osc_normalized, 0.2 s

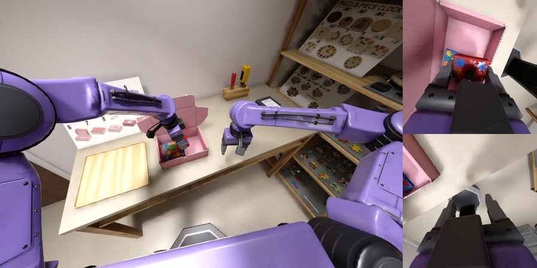R 413 -198 137, 1 0 -100, -13 -99 0, 70. L 519 17 123, 4 -20 -98, -97 -24 1, 74. Base. Camera 126 -13 622, 63 -11 -77, -17 -99 0

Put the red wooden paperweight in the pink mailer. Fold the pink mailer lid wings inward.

[0.000, 0.000, 0.000, 0.000, 0.000, 0.000, -0.50, 0.061, -0.165, -0.098, 0.007, -0.003, -0.066, -0.37, 0.000, 0.000, 0.000]
